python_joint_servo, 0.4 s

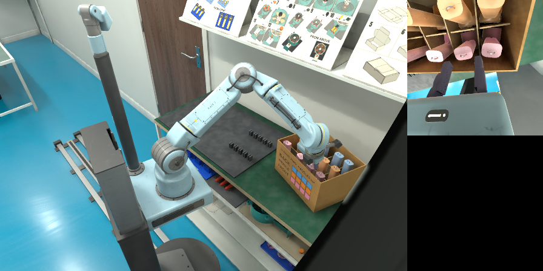R joints -5 53 -62 99 50 75 76, 556 -270 196, 28 7 -96, 1 -100 -7, 44. Torso joints 588. Base. Camera -178 -881 1085, 32 71 -63, 89 -46 -7
arm.servo_j([-0.089, 0.927, -1.087, 1.727, 0.881, 1.311, 1.321])
arm.gripper.move(0.044)
torso.move(0.588)
base.move(0.000, 0.000, 0.000)

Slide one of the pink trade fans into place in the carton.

arm.servo_j([-0.092, 0.977, -1.056, 1.736, 0.956, 1.269, 1.310])
